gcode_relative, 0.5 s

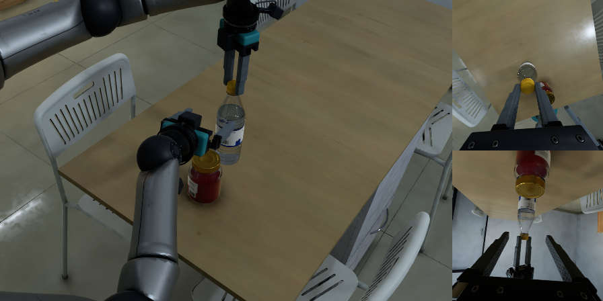R 430 303 203, 46 81 -37, -87 50 0, 80. L 495 403 217, 1 0 -100, 46 -89 1, 30. Camera 301 -448 837, 16 71 -68, 99 -15 8

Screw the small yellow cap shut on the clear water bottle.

T2 G91 G1 X0.2 Y0.1 Z-1.0 A0.0 B0.0 C0.0 S60.3
